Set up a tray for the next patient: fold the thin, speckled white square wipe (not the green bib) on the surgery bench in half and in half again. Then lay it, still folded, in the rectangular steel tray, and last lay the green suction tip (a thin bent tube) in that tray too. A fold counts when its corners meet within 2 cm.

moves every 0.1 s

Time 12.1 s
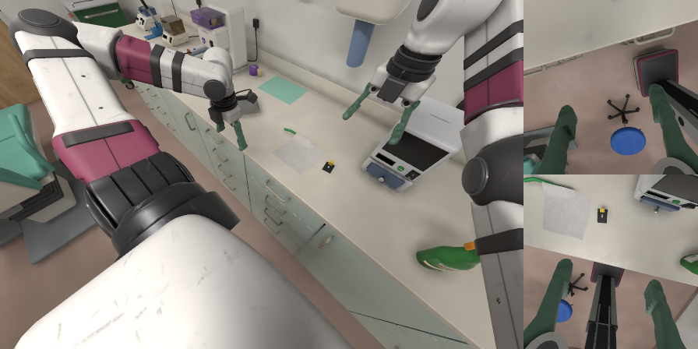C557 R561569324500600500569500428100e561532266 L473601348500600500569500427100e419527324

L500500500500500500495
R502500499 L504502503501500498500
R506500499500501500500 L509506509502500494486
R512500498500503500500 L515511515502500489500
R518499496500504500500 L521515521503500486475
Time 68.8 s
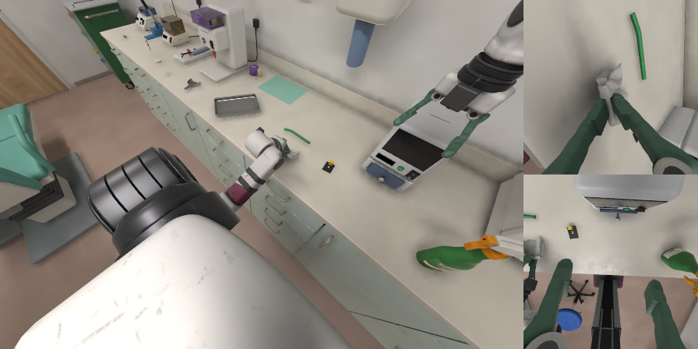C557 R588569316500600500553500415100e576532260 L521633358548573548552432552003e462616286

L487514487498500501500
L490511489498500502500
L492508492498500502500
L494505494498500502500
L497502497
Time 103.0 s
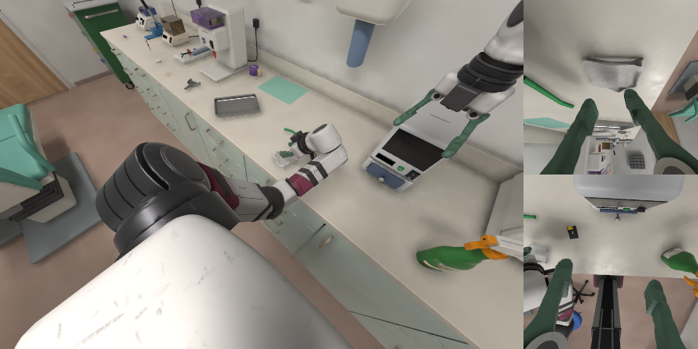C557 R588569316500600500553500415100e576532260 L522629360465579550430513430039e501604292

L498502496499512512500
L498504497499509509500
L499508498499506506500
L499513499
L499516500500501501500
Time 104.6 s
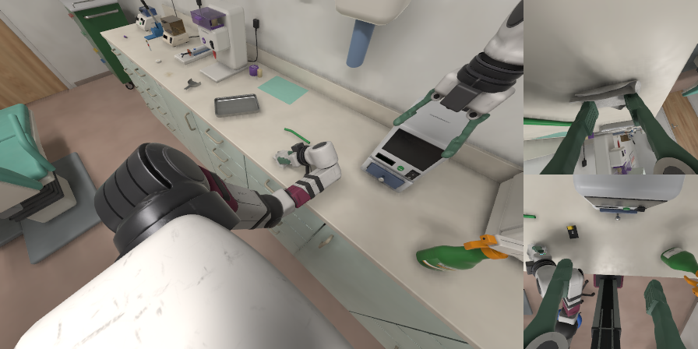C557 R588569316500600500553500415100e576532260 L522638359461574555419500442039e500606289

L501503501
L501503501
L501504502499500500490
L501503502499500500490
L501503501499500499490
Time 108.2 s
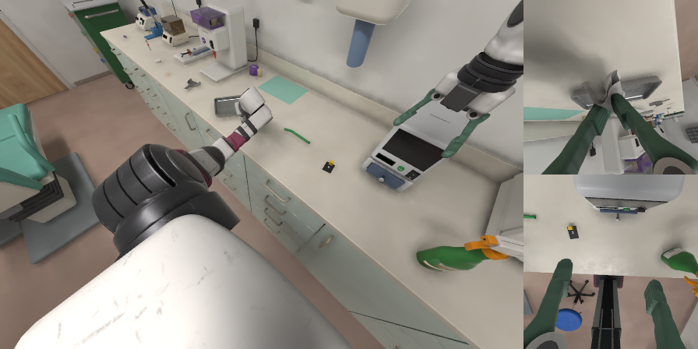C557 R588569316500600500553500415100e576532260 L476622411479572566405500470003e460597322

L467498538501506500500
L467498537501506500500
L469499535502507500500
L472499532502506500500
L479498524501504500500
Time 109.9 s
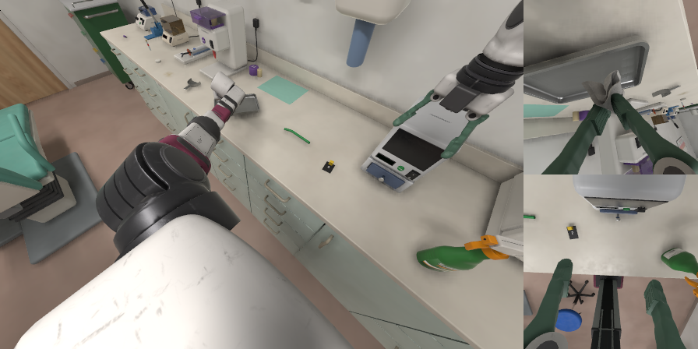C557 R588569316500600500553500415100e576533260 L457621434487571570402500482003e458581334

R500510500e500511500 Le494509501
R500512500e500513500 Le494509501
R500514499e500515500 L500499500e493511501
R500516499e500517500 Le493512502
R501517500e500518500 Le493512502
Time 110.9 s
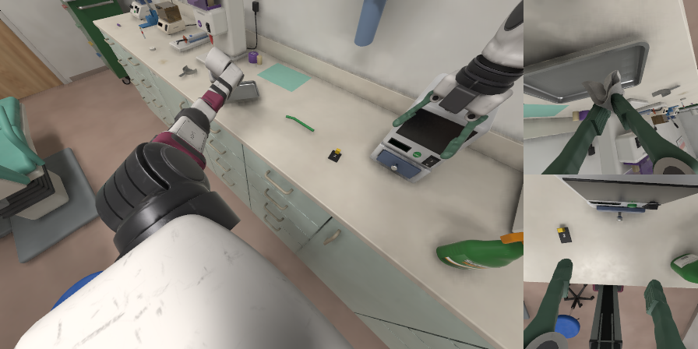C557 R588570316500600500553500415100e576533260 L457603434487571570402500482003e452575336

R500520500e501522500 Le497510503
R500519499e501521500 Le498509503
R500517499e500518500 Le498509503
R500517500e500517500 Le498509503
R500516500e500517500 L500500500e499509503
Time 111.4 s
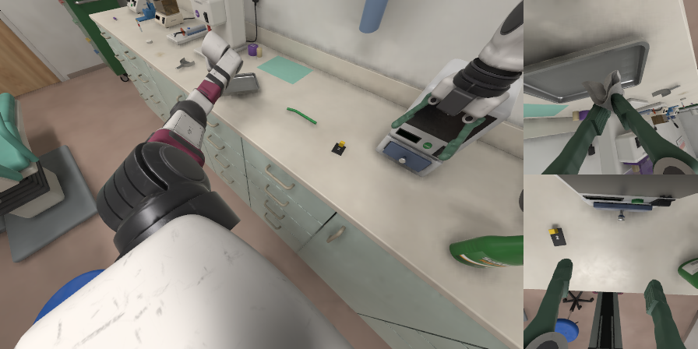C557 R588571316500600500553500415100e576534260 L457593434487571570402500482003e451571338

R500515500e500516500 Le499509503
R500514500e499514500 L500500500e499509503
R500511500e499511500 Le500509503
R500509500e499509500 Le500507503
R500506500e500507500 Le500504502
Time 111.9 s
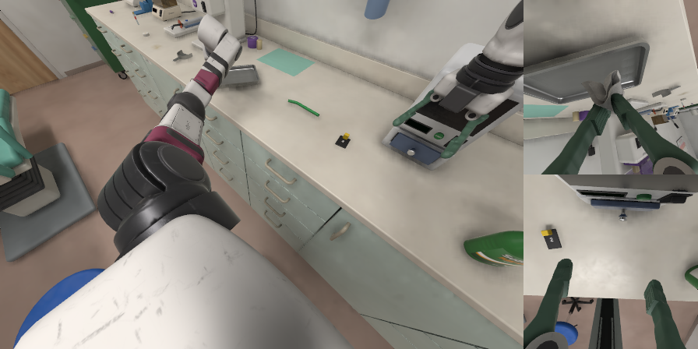C557 R588569316500600500553500415100e576532260 L457584434487571570402500482003e451567339

R500504499e500505500 L500500500e500502501
Le501502500
hold
hold
hold
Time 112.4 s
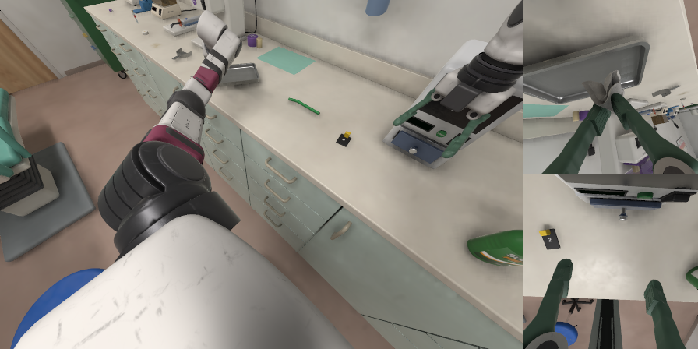C557 R588569316500600500553500415100e576532260 L457583434487571570402500482003e451566339

L496505509499501499500
L492511517499502499500
L494517516499502500500
L496521511
L498519505500501500500
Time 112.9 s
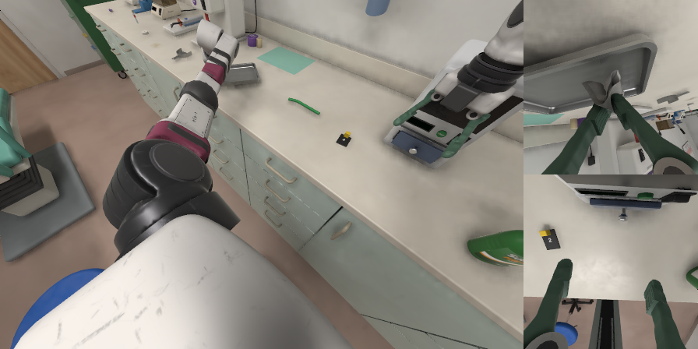C557 R588569316500600500553500415100e576532260 L454591440489572568401500485003e460561342

L499515501
L499513499
L500511500
L500511500
L500510500
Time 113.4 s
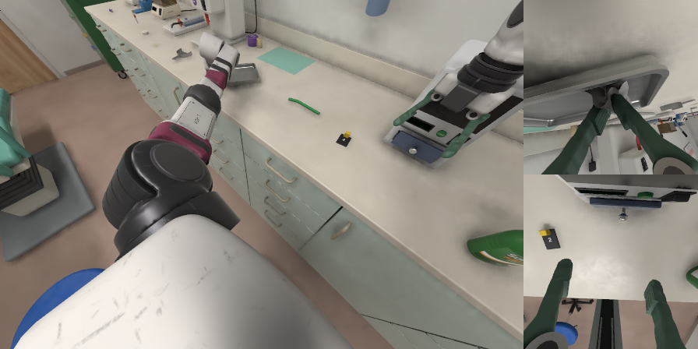C557 R588569316500600500553500415100e576532260 L453598441490572568401500485003e461563342

L500506500
hold
hold
hold
L500502500500500500511
L500502501500500500523
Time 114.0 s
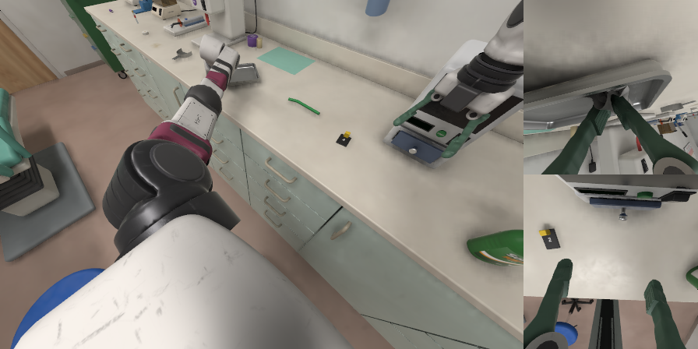C557 R588569316500600500553500415100e576532260 L453598441490572569401500485003e462564342

hold
L500502501500500500533
L500503502
hold
hold
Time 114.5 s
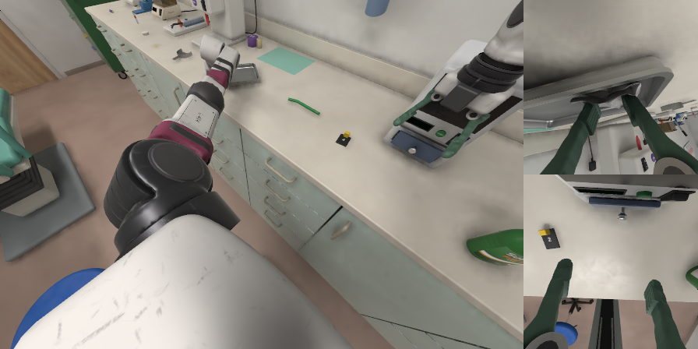C557 R588569316500600500553500415100e576532261 L454598442490571569401500485036e464562343

L499504500
hold
hold
hold
L499494499
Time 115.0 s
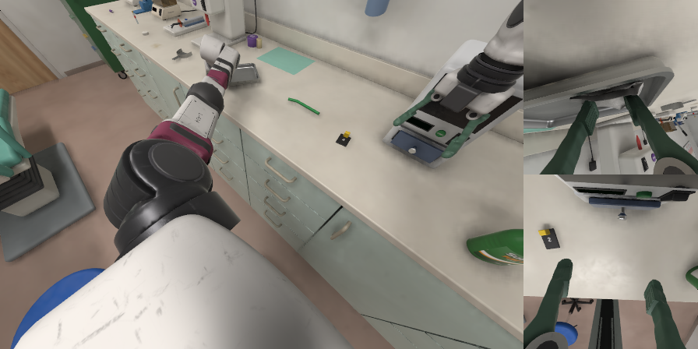C557 R588569316500600500553500415100e576532260 L454598441490572569401500485037e463562342

L500483498
L502471492
L505466484
L505471482
L504479487
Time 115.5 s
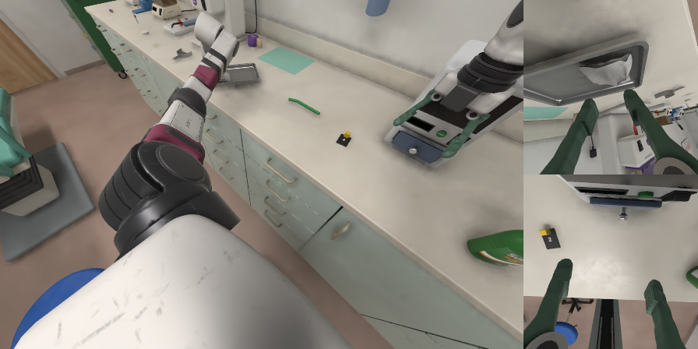C557 R588569316500600500553500415100e576532260 L456583435490571569401500485038e452565340

L502489494
L501497499
hold
hold
L500499499
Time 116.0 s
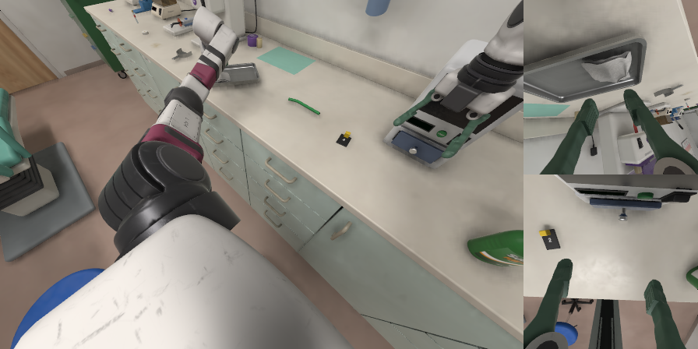C557 R588569316500600500553500415100e576532260 L456582434490572569401500485038e450564340

hold
L502499498500498498500
L507499495500493495500
L514499491501487489500
L523499485503479482500
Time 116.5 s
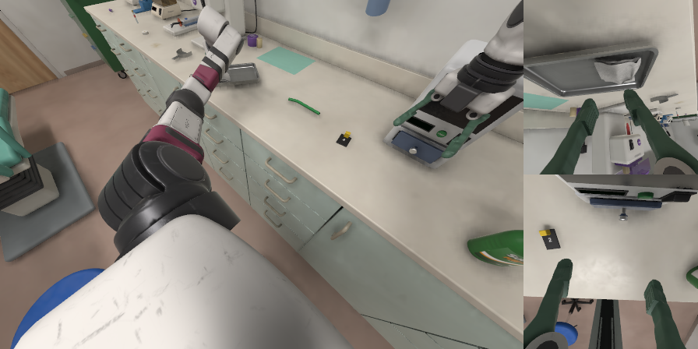C557 R588569316500600500553500415100e576532260 L460581431489572568405513470038e451566339

L530499480504473477500
L534499477505470475500
L535500477505469474500
L536500478505468473500
L536500479506468473503
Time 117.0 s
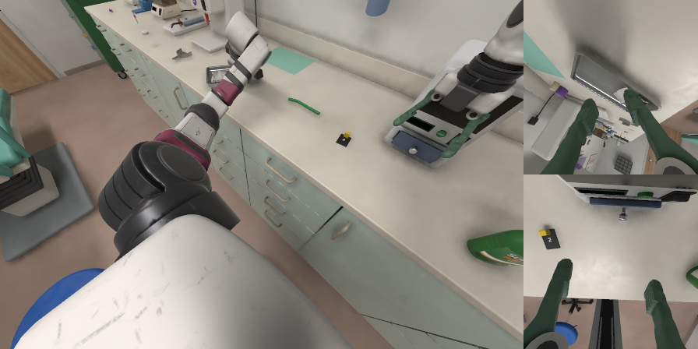C557 R588569316500600500553500415100e576532260 L477581420485572568447552433038e459574338

L537501478506469474500
L538502478506469474500
L538503479506468474500
L538503480506468474500
L539504481507468474500
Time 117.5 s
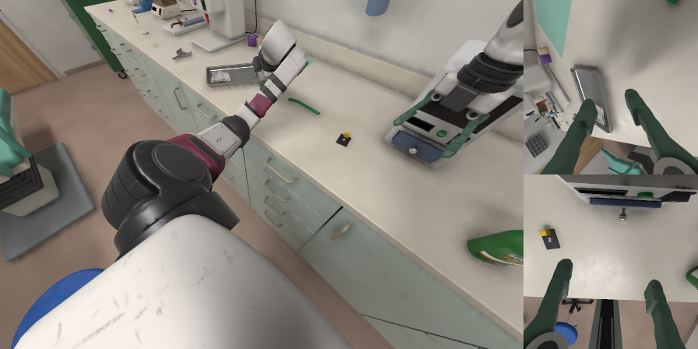C557 R588569316500600500553500415100e576532260 L500582407481572566531569434041e479580334

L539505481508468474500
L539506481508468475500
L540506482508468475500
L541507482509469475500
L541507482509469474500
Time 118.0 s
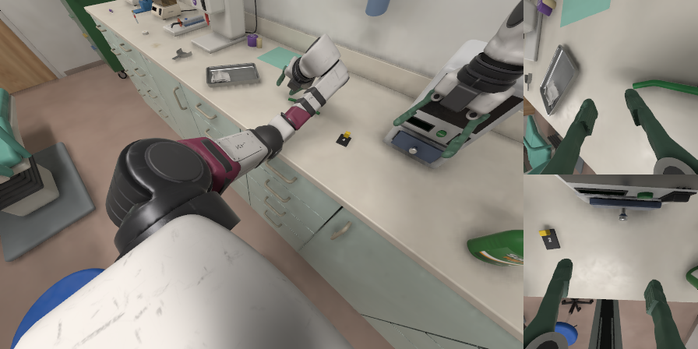C557 R588569316500600500553500415100e576532260 L522586396476572565587545482041e500580325

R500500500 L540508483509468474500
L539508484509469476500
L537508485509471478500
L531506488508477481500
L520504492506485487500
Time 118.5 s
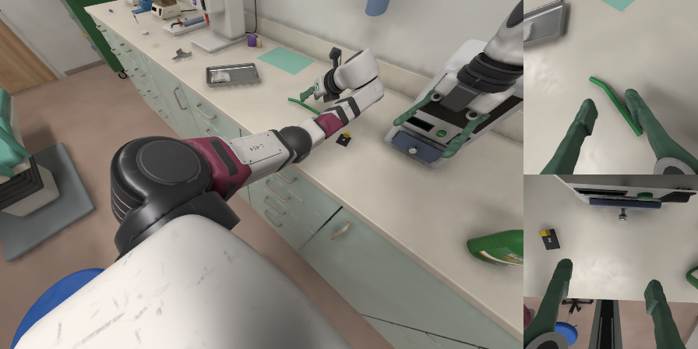C557 R588569316500600500553500415100e575532260 L540590389472573563594508532041e516574316

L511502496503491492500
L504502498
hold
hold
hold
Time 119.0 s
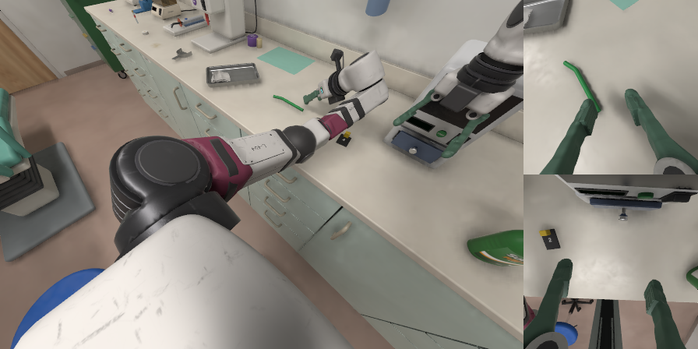C557 R588569316500600500553500415100e576532260 L543590388472573562592501540041e518572315

L491501503500497500500
L480503506500494500500
L471505509499491499500
L466509510499489499500
L474514507499492500500
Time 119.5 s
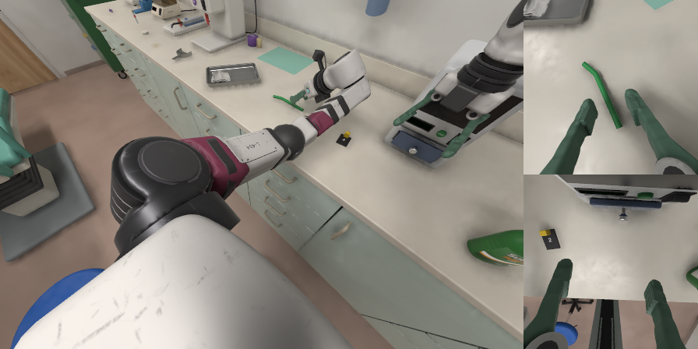C557 R588569316500600500553500415100e576532260 L530594392464574557585500553041e513575319

L487519504
L496516502500499500500
L499511500
L500505499
hold
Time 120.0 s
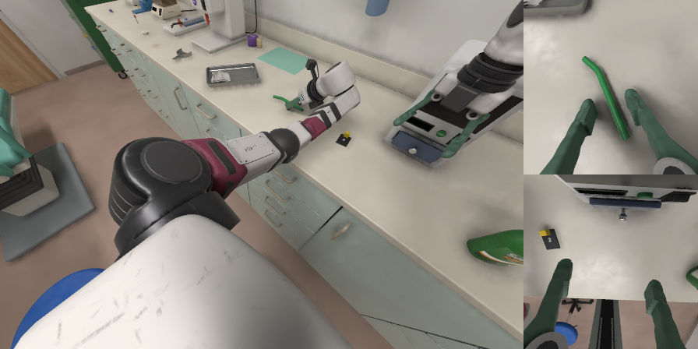C557 R588569316500600500553500415100e576532260 L528600393464574557584500554040e510578319

hold
hold
L500502500499500500490
L499502501499500500490
L499502501500500500490
hold
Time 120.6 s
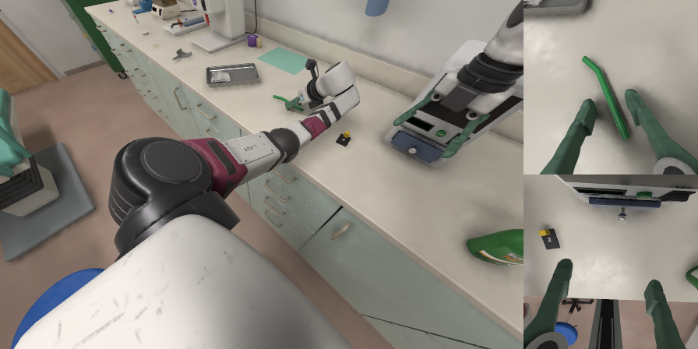C557 R588569316500600500553500415100e576532260 L528600393464574557584500554040e510578320

L499502502
L499502502500500500490
L499501502500500500481
L500501501
hold
L500501500
hold
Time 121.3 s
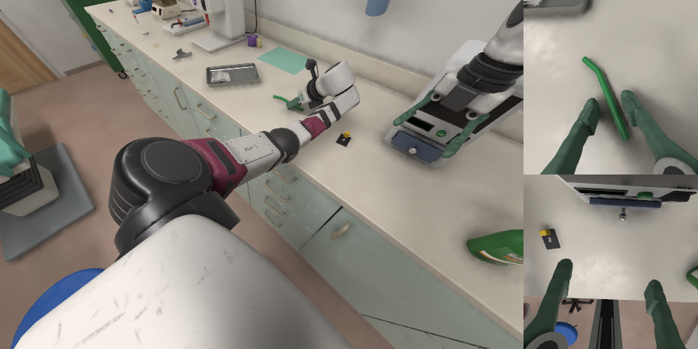C557 R588569316500600500553500415100e576532260 L528600393464574557584500554030e510578319

hold
hold
hold
hold
hold
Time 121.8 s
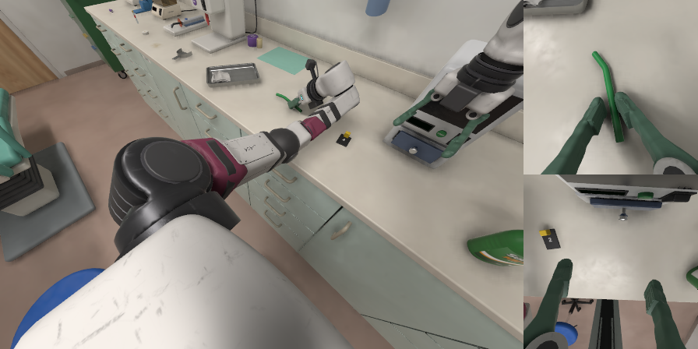C557 R588569316500600500553500415100e576532260 L528600393464574556584500554014e510578319

hold
L500494500
L499486500
L497478501
L495475501
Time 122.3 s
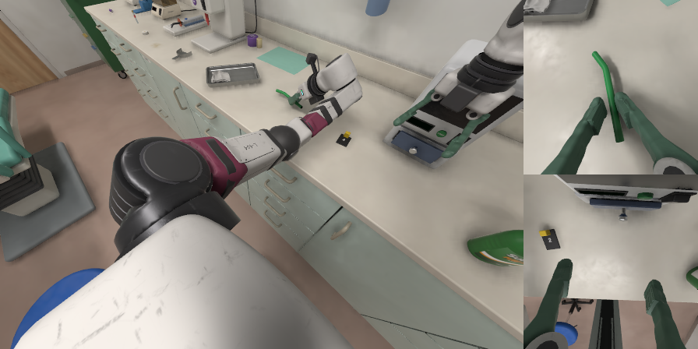C557 R588569316500600500553500415100e576532260 L527594393464574557584500554014e510576320

L495479501
L497485501
L499492501
hold
hold
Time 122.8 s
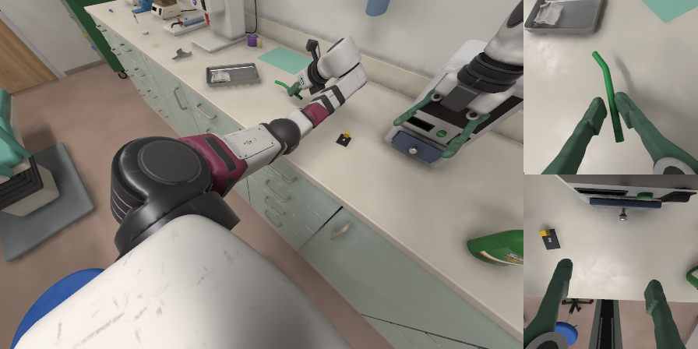C557 R588569316500600500553500415100e576532260 L526588394464574556584500554014e510573322

L494499505500504501500
L487499511500508503500
L480498518500512504500
L476497522500516504500
L474497524500517504500
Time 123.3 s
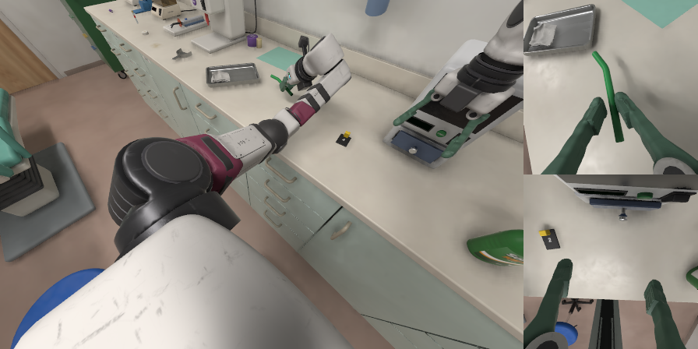C557 R588569316500600500553500415100e576532260 L519587400469573561591504541014e501577326

L474497524501518504500
L474497524501518504500
L474498524500517504500
L474499524500517505500
L475500523501518505500
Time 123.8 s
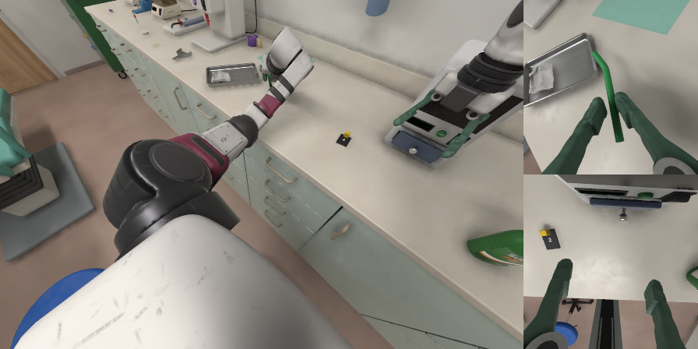C557 R588569316500600500553500415100e576532260 L504586415487570570599514505014e483579333

L474501523501518504500
L474502523500518504500
L474503523500518504500
L474504523500518504500
L474505523500517504500
